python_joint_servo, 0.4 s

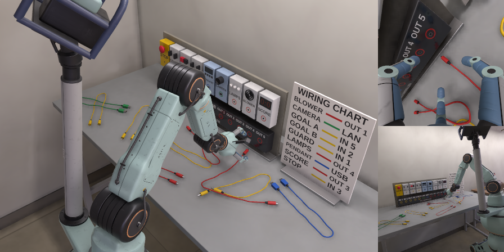R joints -22 29 119 15 -30 168, 556 211 64, 76 20 -62, -60 -16 -78, 93, tips 0 -56 147, 47 27 147, -47 27 147. Torso joints 230. Base. Camera -272 -687 1044, 45 67 -59, 83 -56 -1
arm.servo_j([-0.379, 0.511, 2.074, 0.256, -0.519, 2.935])
arm.gripper.move(0.093)
arm.move_thumb(0.000, -0.056, 0.147)
arm.move_index(0.047, 0.027, 0.147)
arm.move_middle(-0.047, 0.027, 0.147)
torso.move(0.230)
base.move(0.000, 0.000, 0.000)

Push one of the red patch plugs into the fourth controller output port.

arm.gripper.move(0.142)
arm.move_thumb(0.000, -0.083, 0.146)
arm.move_index(0.071, 0.041, 0.147)
arm.move_middle(-0.070, 0.041, 0.147)
